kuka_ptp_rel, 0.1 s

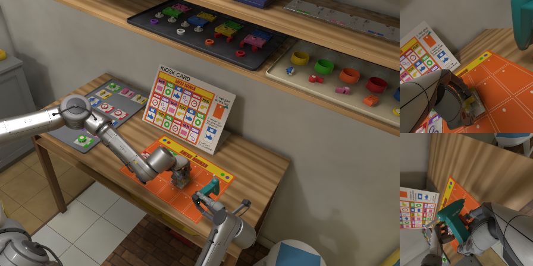R joints 29 58 -7 92 111 -76 96, 652 -323 129, -1 100 4, 44 4 -90, 44, tips 14 25 137, 33 106 136, 8 64 128, -15 64 127. L joints 96 10 -98 75 60 -70 105, 710 -162 33, 0 0 -100, -99 -14 0, 41, tips 14 -21 134, 26 -78 136, 7 -79 135, -11 -47 60. Torso joints 613. Base. Camera 93 -716 1063, 58 45 -68, 68 -73 9

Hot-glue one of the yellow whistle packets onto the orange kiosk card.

R: PTP_REL {A1 0.05, A2 -0.04, A3 -0.06, A4 0.07, A5 -0.07, A6 0.07, A7 0.10}
R: GRIP(29.1)
L: PTP_REL {A1 -0.01, A2 0.13, A3 0.03, A4 0.13, A5 -0.03, A6 -0.02, A7 0.00}
L: GRIP(26.5)
